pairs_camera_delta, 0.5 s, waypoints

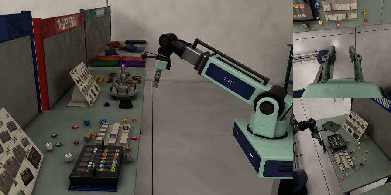R 47 -76 1448, -25 85 46, 8 -46 89, 42. Base. Camera 1578, 2 -95 -32

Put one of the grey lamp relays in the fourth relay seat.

position x=-97 y=+175 z=-116 rotation rx=-6.3 ry=-1.5 rz=-4.5
